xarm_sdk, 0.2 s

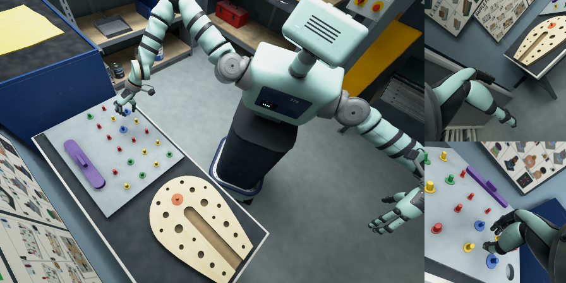R 308 -599 99, 0 0 -100, 84 -54 0, 28, tips 13 19 105, 18 60 106, 3 60 106. L 459 306 322, 0 0 -100, -91 42 0, 81, tips 13 10 103, 18 -89 104, 3 -90 105. Base. Camera 743 -134 794, -54 -8 -84, -34 93 13
right.set_servo_cartesian([308.2, -598.6, 98.8, 180.0, -0.3, 57.6])
right.set_gripper_position(294)
right.move_thumb(12.9, 19.5, 104.7)
right.move_index(17.5, 59.7, 105.6)
right.move_middle(2.9, 60.1, 105.6)
left.set_servo_cartesian([459.0, 305.7, 322.4, 179.9, -0.1, -115.0])
left.set_gripper_position(850)
left.move_thumb(12.7, 10.3, 103.3)
left.move_index(17.8, -89.0, 104.3)
left.move_middle(3.4, -89.5, 105.2)
base.move(0.0, 0.0, 0.0)

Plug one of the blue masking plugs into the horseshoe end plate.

right.set_servo_cartesian([285.3, -633.5, 94.3, 180.0, 0.0, 54.4])
right.set_gripper_position(293)
right.move_thumb(13.5, 19.0, 104.7)
right.move_middle(3.0, 60.1, 105.6)
base.move(0.0, 0.3, 0.0)
